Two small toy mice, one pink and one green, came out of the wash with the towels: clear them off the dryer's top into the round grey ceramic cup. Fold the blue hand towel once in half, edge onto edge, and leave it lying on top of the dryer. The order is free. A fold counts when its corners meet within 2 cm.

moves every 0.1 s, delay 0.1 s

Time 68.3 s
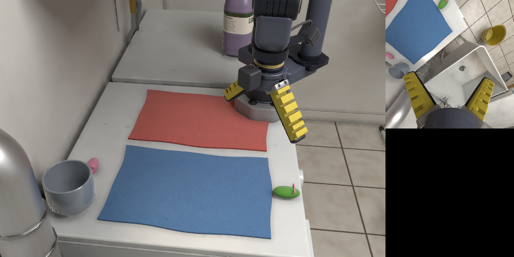C538 R527592371500600501562501422088e536533417

hold
R502503502500501500500
R504507506500503500490
R509516512500508500500
R515526518500512500489
R519535524500516500500
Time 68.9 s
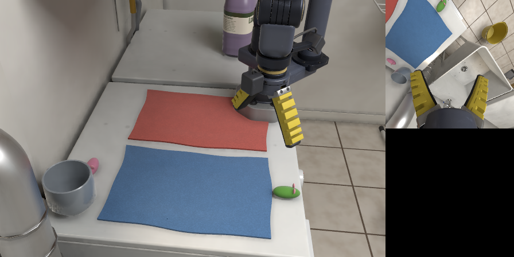C538 R530599376500600501553501415071e539531420

R521540527500519500489
R522545529500520499500
R522545528500520499493
R521545527500518500500
R520547526500516500495
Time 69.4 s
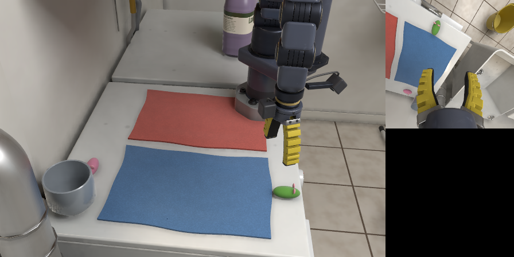C538 R542623391500600500520500402056e548537424

R519549525500515500500
R518549524500514500496
R517547522500512500500
R515542519499511500500
R511533515500509500500
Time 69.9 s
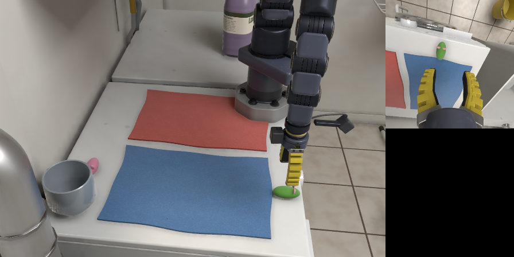C538 R551648404500600500495500400050e555552420

R507522509500506500500
R504511504
R502504502500501499500
hold
hold
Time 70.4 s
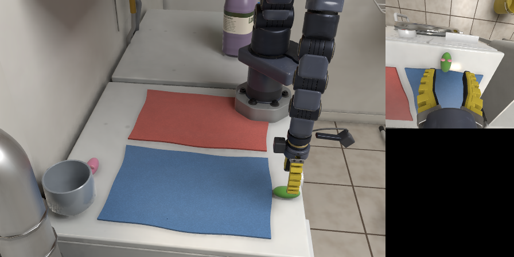C538 R553654406500600500489500401050e556557419

R499501500500500500497
R500506501
R501512503500501500494
R501521505500502500500
R501528506500503500500
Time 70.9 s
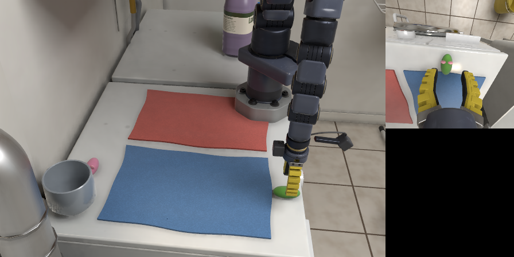C538 R553659408500600500488500401046e556561417

R501525505
R501517502500502500500
R501508502500501500500
hold
hold
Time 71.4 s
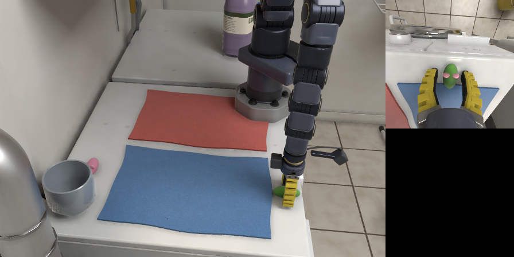C538 R554667409500600500485500401046e555568414

R500500499500500500460
R500500499500500500460
R499500500500500500460
R499500500500500500473
R500501500
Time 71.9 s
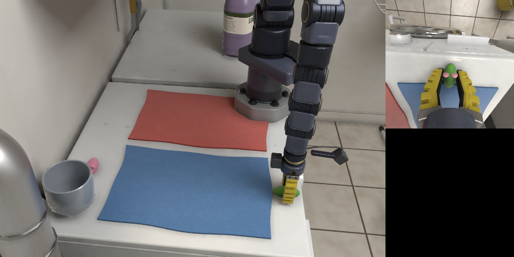C538 R554667409500600500485500401021e555568414

hold
hold
hold
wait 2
R498495500501499499500
R494487498503497498500
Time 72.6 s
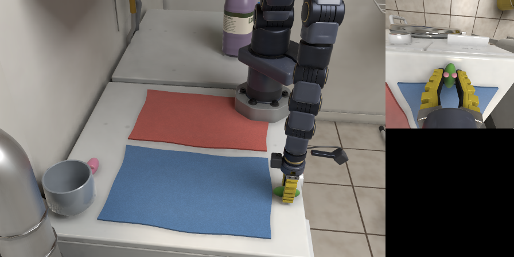C538 R553666409501600501486501401019e555567415

R484478493506493496500
R472474488509490495500
R460482481511489494500
R451493475512489494500
R451499474511490494500
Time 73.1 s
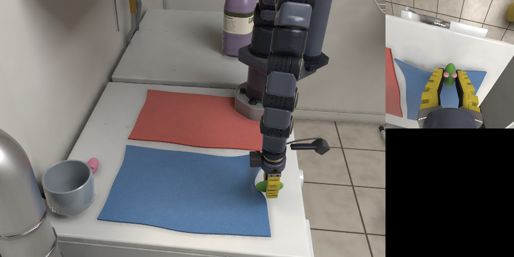C538 R537657401509598518503518402019e538563411

R455499476509491494500
R459499479508491495500
R463499483507492496500
R467499485506493497500
R468499487506494496500
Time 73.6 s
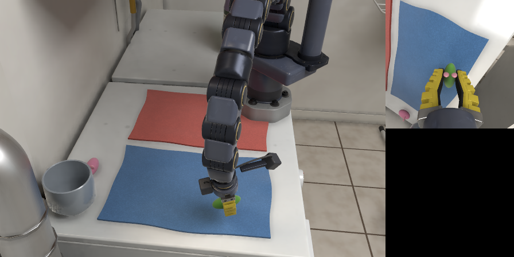C538 R515656390514593534521531407019e519575404

R470497490505493496500
R471495493503493496500
R472494495502493496500e486518497
R468493497500492496500
R459487501492488493500
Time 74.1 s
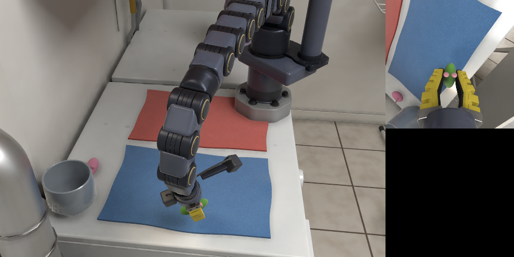C538 R501654386516590541534534412019e510584403

R450481506483485489500
R447477513481484487500
R449477515481485488500
R456482514484487491500
R462488513487488493500
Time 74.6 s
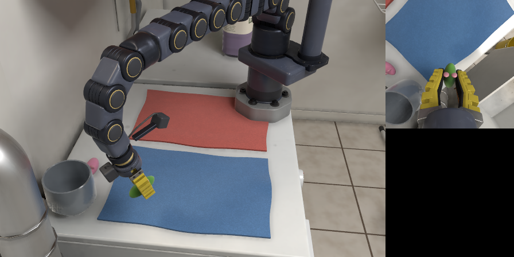C538 R472643391527595518561497421019e487578418

R465491512488488495500
R457492513489483504500
R449494515489478513500
R449498516490477516500
R453501514492479516500
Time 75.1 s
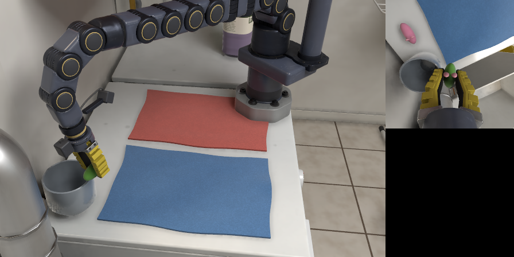C538 R448639399514599505585491448019e476578428

R464501510494484513500
R478501506496490508500
R489500502498495504500
hold
R500500500
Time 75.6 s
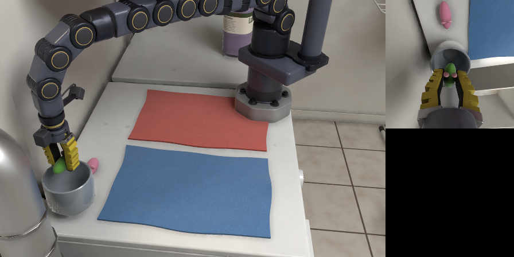C538 R437640402500600500593500464019e473577432

hold
hold
R500506499
R500513499
R500523499
R499530499
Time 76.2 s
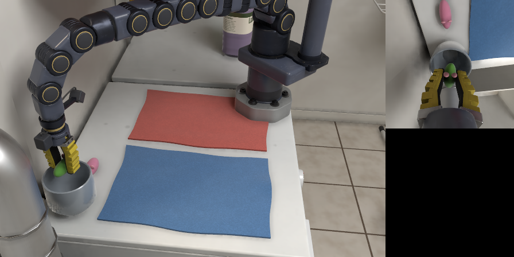C538 R437644402500600500593500464019e472581431

R499535499
R500536500
R500528500
R500519501500500500518
R500510501
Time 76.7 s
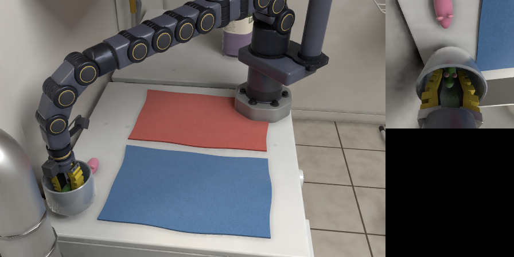C538 R437660401500600500593500464019e472594431

R500503500
hold
hold
hold
hold
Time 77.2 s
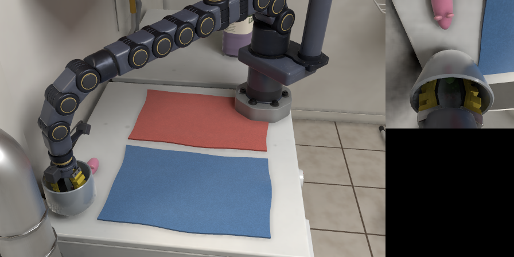C538 R437662401500600500593500464032e472595431

R500494500
R500487500
R500476500
R500466501500500500504
R500457503501499499500
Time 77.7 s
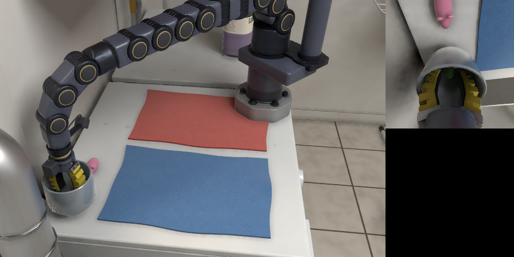C538 R437655401500600500593500464032e472586431

R502456508503497498505
R505476523510491494500
R508498538517484491500
R509514544520481489500
R508519542518482489506
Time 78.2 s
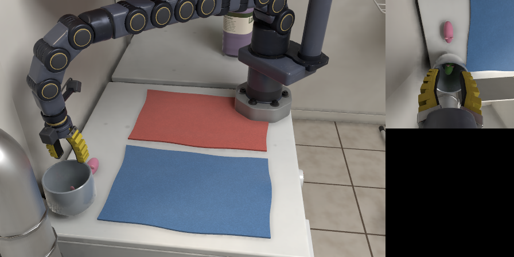C538 R439642411507599514597497476039e472578433

R506524536510489491500
R504527529502496495500
R502521519498499498500
R501513510498500499500
R500506504
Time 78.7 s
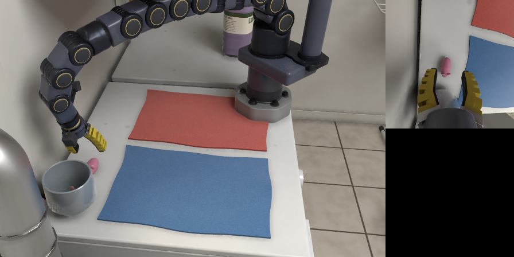C538 R442653428515594530599487493047e469582438

hold
R500500500
hold
R500501500
R500506500497501500500
R499511499494502501497
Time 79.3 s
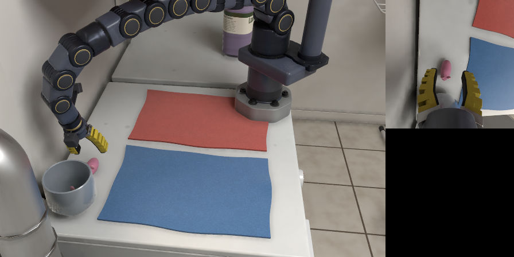C538 R442655429516594529599486493047e468583439

R499519499490503501500
R499526499487504502497
R499523499488504502500
R500515499492503502500
R499507499
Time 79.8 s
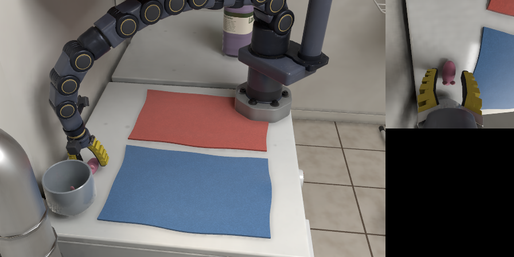C538 R442665429515598511598486489045e466585443

hold
hold
R501499501500500500460
R501500501499500500460
R500500500500500500460
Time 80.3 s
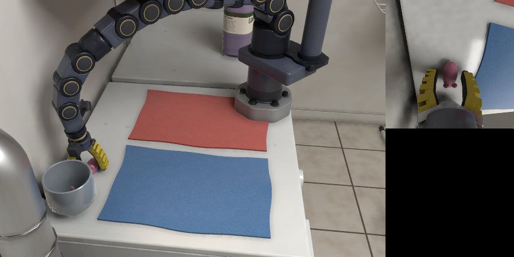C538 R442667429513599507599488488038e466585445

R500500500500500500473
hold
hold
hold
hold
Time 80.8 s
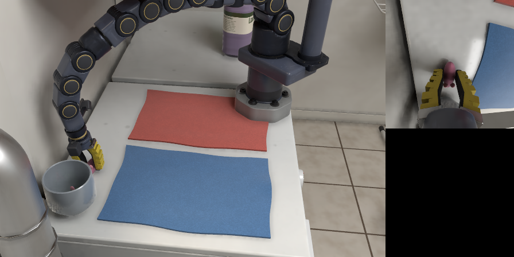C538 R442666429513599507599488488020e466584444

hold
hold
R503496502504499497500
R507489503509499495500
R510477504515498493500
R510466504518497492500
